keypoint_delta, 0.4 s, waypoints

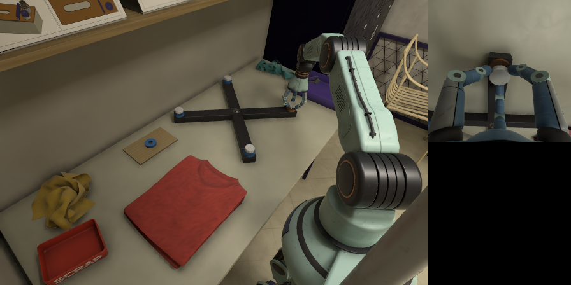R 407 694 995, 0 100 -1, -30 -1 -95, 34, tips 0 -25 146, 22 13 146, -22 13 146. Base. Camera 761, 2 70 71, 100 -4 0

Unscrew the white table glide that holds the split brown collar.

R500499500506500493494500508t500499500i501500500m499501500 B500500500
